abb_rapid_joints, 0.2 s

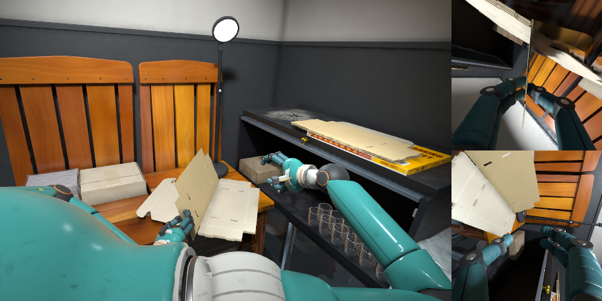R joints 53 76 3 106 90 -38 -19, 683 -277 279, 73 58 -35, 23 27 93, 44, tips 0 -32 145, 12 30 147, -12 30 147. L joints 104 31 -100 100 -28 -100 48, 619 -20 112, 100 -6 0, 5 90 -42, 0, tips 0 6 145, 12 -6 146, -12 -7 146. Torso joints 139. Base. Camera -41 -242 626, 92 13 -37, 17 -98 5
T_ROB_R: MoveAbsJ [53.3,75.6,2.6,105.9,89.9,-38.2,-19.5], vmax, fine, tool0;
T_ROB_R: g_MoveTo 44.5;
T_ROB_R: Set_thumb [0.0,-31.7,145.4];
T_ROB_R: Set_index [11.5,30.0,146.7];
T_ROB_R: Set_middle [-11.5,29.8,146.7];
T_ROB_L: MoveAbsJ [103.9,30.9,-99.9,100.4,-28.4,-99.9,47.9], vmax, fine, tool0;
T_ROB_L: g_MoveTo 0.0;
T_ROB_L: Set_thumb [0.0,6.2,144.6];
T_ROB_L: Set_index [11.5,-6.0,146.0];
T_ROB_L: Set_middle [-11.5,-6.7,146.1];
Set_torso [138.6];
Set_base [0.0,0.0,0.0];

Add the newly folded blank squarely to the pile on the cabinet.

T_ROB_R: MoveAbsJ [54.9,73.7,0.3,104.8,90.2,-38.3,-22.1], vmax, fine, tool0;
T_ROB_R: g_MoveTo 44.9;
T_ROB_R: Set_thumb [0.0,-31.2,145.7];
T_ROB_R: Set_index [11.5,30.4,146.7];
T_ROB_R: Set_middle [-11.5,30.2,146.8];
T_ROB_L: MoveAbsJ [100.1,33.4,-98.1,100.6,-32.3,-97.7,61.2], vmax, fine, tool0;
T_ROB_L: g_MoveTo 0.2;
T_ROB_L: Set_thumb [0.0,-14.3,131.9];
T_ROB_L: Set_index [11.5,10.5,137.4];
T_ROB_L: Set_middle [-11.5,10.5,137.4];
